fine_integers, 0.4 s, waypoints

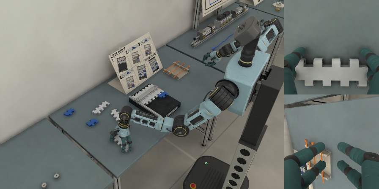R 392 -435 109, 63 -11 -77, -76 13 -64, 20, tips 19 -18 131, 19 18 131, -19 18 131, -19 -18 131. L 520 479 15, 6 27 -96, 97 -23 0, 92, tips 19 56 132, 19 -52 133, -19 -70 127, -19 70 127. Base. Camera -154 1258 1327, 41 -62 -67, -83 -55 0
39208,-43491,10860,-16807,19876,-7217,1964,1857,-1833,13122,1857,1751,13125,-1857,1753,13126,-1857,-1815,13112,51992,47896,1510,-23173,-18248,-3201,9160,1856,5626,13167,1857,-5154,13330,-1857,-6962,12705,-1857,6974,12716,0,0,0

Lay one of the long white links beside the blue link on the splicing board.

39192,-43498,10876,-16801,19874,-7213,1999,1857,-1754,13132,1857,1764,13155,-1857,1763,13155,-1857,-1835,13155,51831,47465,3840,-23169,-18250,-3222,10029,1856,5821,13075,1857,-5838,13140,-1857,-4196,13137,-1857,4267,13120,18,13,1
